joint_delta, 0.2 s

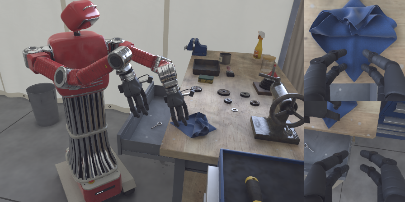R joints 89 -13 -26 42 35 -102 70, 702 60 268, 20 28 -94, 82 -58 0, 24, tips 18 -20 147, 18 20 146, -18 20 146, -18 -20 146. L joints 88 23 -65 62 -128 99 -16, 726 256 175, 25 23 -94, 69 -72 1, 33, tips 18 25 147, 18 -24 147, -18 -24 146, -18 24 146. Torso joints 330. Camera 1447 -352 744, -76 47 -45, 52 85 1

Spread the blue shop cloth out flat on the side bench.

R501500500498500501499501i500500501m500500501r500500501 L499500499499500499500495t500496500i500503500m500503500r500497500
